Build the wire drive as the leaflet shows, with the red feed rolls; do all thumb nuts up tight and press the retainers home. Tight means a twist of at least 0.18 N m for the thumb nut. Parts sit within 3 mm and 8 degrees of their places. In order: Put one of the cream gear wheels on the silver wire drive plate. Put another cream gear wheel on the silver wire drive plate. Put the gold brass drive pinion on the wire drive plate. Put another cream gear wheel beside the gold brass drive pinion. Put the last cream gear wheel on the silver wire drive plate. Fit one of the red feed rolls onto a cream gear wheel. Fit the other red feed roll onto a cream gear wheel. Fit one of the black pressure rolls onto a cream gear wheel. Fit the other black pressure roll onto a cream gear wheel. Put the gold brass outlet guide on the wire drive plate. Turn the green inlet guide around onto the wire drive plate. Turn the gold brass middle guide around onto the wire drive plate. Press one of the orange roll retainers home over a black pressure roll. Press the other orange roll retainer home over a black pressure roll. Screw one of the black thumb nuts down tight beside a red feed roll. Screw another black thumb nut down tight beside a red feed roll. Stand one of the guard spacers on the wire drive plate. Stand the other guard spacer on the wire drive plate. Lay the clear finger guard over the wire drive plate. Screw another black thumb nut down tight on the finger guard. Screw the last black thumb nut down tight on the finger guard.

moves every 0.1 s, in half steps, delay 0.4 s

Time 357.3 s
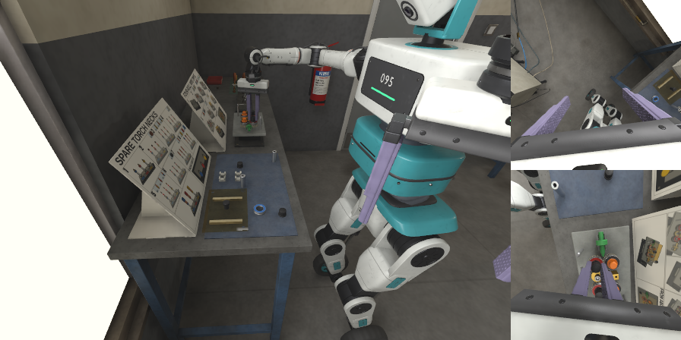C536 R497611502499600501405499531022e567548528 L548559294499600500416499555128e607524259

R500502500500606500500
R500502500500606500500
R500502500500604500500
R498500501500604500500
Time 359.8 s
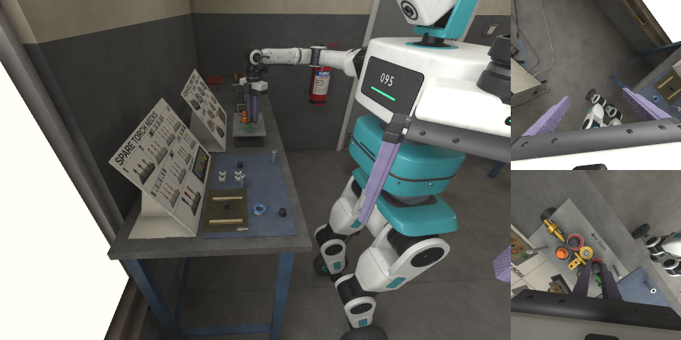C536 R496611502501600499570499429022e567548528 L548559294499600500416499555128e607524259

R499500498500496500500
R499500498500484500500
R499500498500468500500
R500500500498446501500
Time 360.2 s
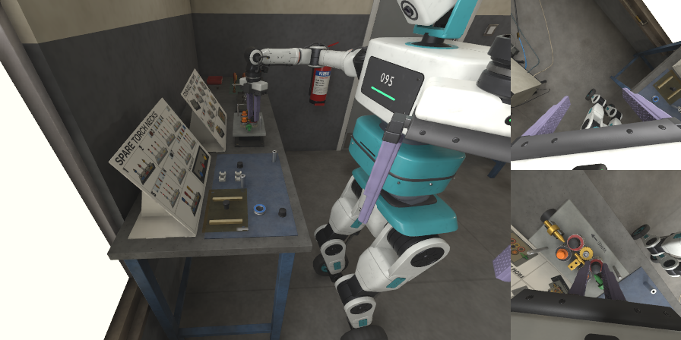C536 R497611503501600499570499429029e567548528 L548559294499600500416499555128e607524259

R500500500500428500500
R500500500500412500500
R500500500500402500500
R500500500500396500500e501492502
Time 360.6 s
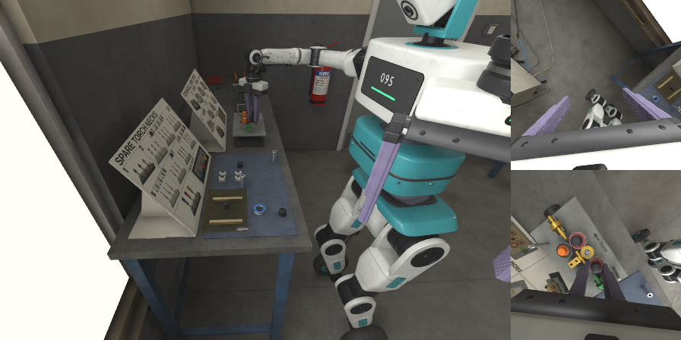C536 R496611502501600500579499438029e567548528 L548559294499600500416499555128e607524259

R500500500500396500500
R500498500500396500500
R500500500500396500500
R500500500500394500500
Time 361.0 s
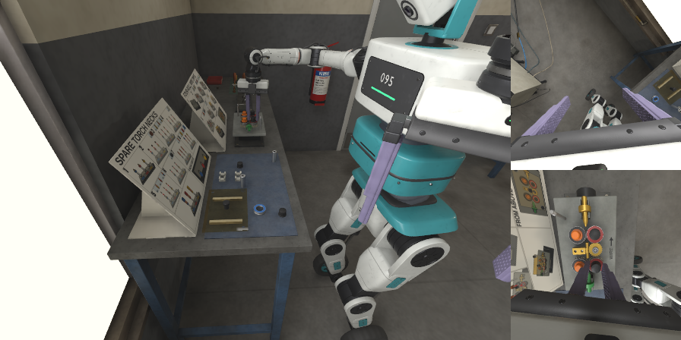C536 R496611502501600500600499497029e567548528 L548559294499600500416499555128e607524259

R498500501500394500500
R500500500500396500500
R500500500500396500500
R500500500500396500500
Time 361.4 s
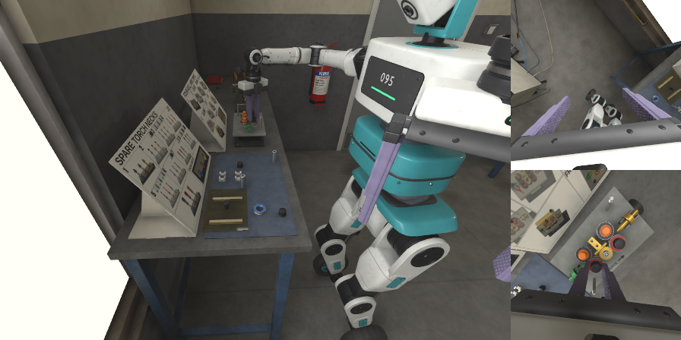C536 R496611502501600501573499568029e567547528 L548559294499600500416499555128e607524259

R500500500500396500500
R500502500500396500500
R500502500500396500500
R501500502500396500500
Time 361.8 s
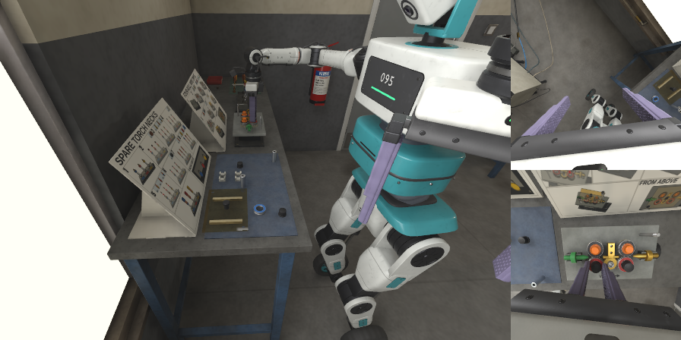C536 R497611502500600501502499600029e567548528 L548559294499600500416499555128e607524259

R501500502500394500500
R500500500500394500500
R500500500500396500500
R500500500500396500500
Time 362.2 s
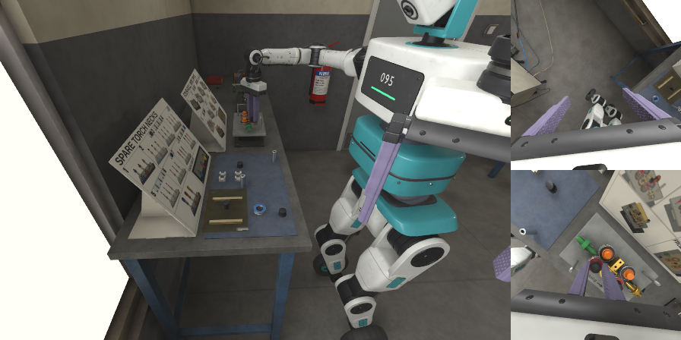C536 R497611502499600501431498573029e567548528 L548559294499600500416499555128e607524259

R502500499499396498500
R502500499500396500500e497494500
R500500500500396500500e498492501
R498498501500396500500
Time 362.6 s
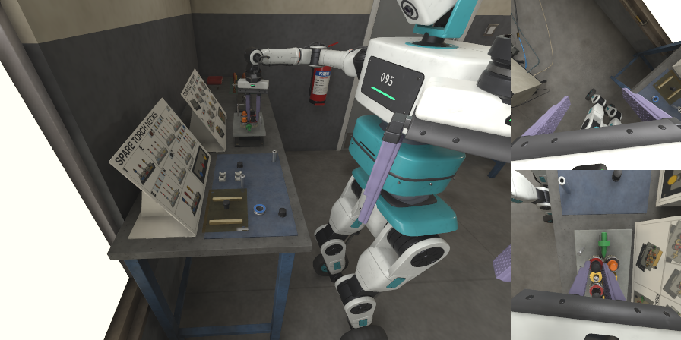C536 R497611502498600500400498502029e567548528 L548559294499600500416499555128e607524259

R498500501500398500500
R500500500500410500500
R500500500500426500500
R499500498500444500500
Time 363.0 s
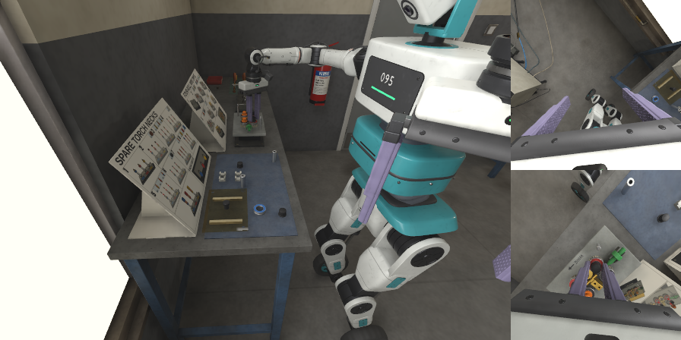C536 R497611502499600499428499431029e567547528 L548559294499600500416499555128e607524259

R500500500500462500500
R500500500500480500500
hold
hold
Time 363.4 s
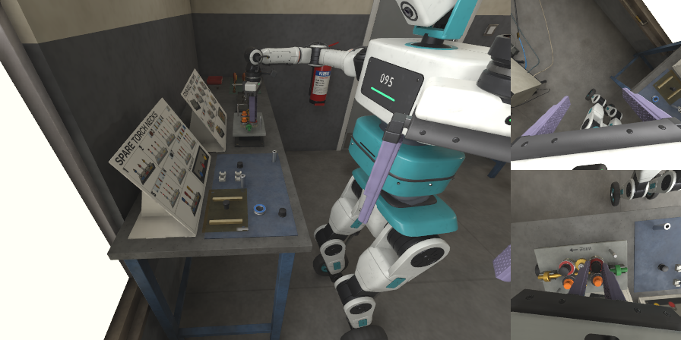C536 R497611503500600498487498401029e567547528 L548559294499600500416499555128e607524259

R500500500500502500492
hold
hold
hold
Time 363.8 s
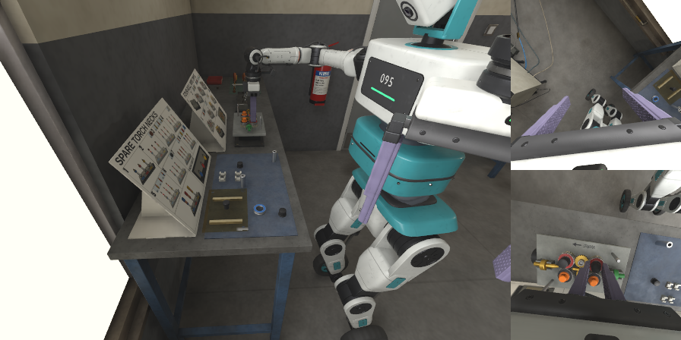C536 R497611502500600498506498400029e567547528 L548559294499600500416499555128e607524259

R500500500500500500492
hold
R500500500500500500492
hold
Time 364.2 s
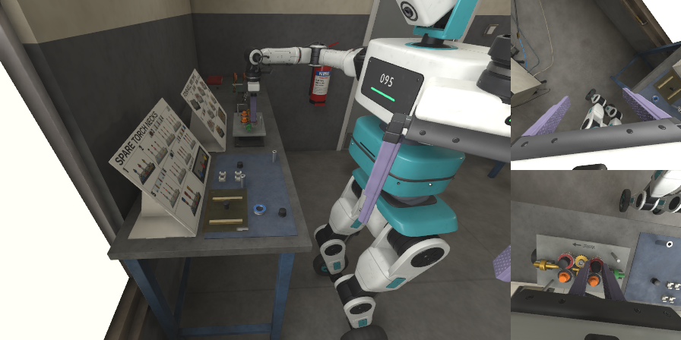C536 R497611502500600498505498400023e567547528 L548559294499600500416499555128e607525259

hold
R500502500500514500500
R500502500500534500500
R500502500500554500500
R500502500500572500500
R500502500500588500500
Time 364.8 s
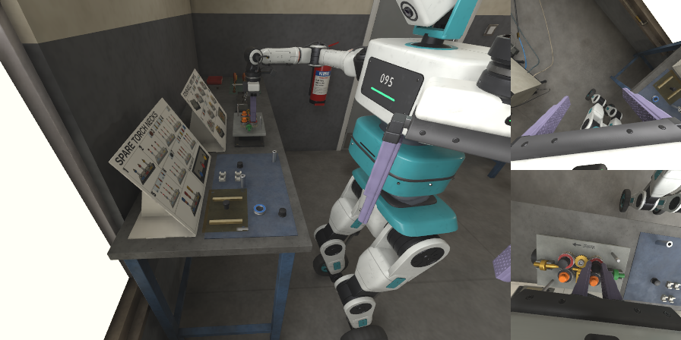C536 R497611502500600498505498400022e567547528 L548559294499600500416499555128e607525259

R500502500500598500500
R500502500500604500500
R500502500500604500500
R500502500500604500500
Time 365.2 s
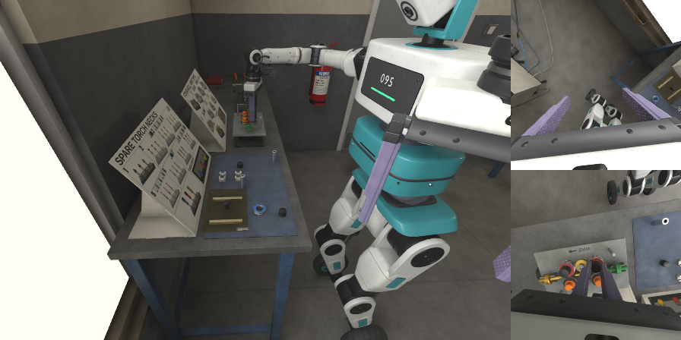C536 R497611502499600499467498406022e567547528 L548559294499600500416499555128e607525259

R500502500500604500500
R500502500500606500500
R500502500499606498500
R499502498499604498500
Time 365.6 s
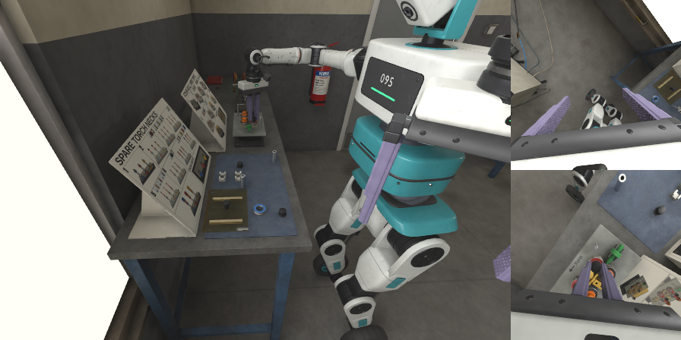C536 R497611502498600499411498454022e567548528 L548559294499600500416499555128e607525259

R497502500500604500500
R497500500500604500500e497494500
R499500498500604500500
R497500500500606500500
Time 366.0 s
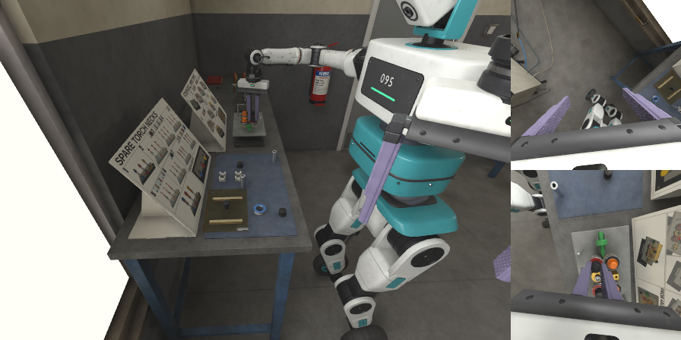C536 R497611502499600501405498531022e567548528 L548559294499600500416499555128e607525259

R497500500500606500500
R497500500500604500500
R497500500500604500500
R497500500500604500500
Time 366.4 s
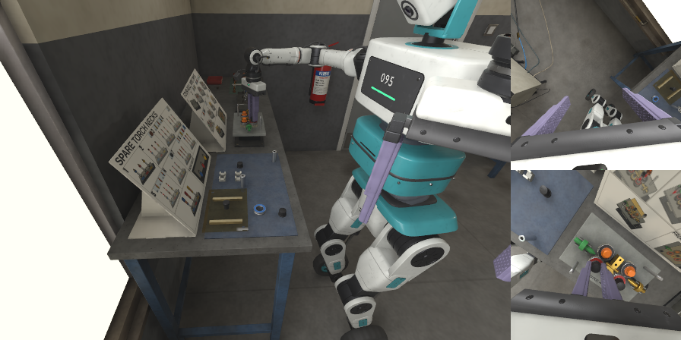C536 R497611502500600501455498589022e567547528 L548559294499600500416499555128e607524259

R498500501501606502500
R498500501501606502500
R498500501500604500500
R498500501500604500500
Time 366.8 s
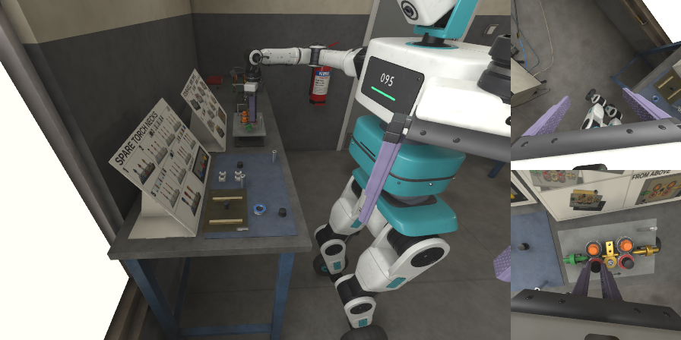C536 R497611502501600501531498595022e567548528 L548559294499600500416499555128e607524259

R500500500501606502500
R499500498501606502500
R499500498500604500500
R500500500499594498500
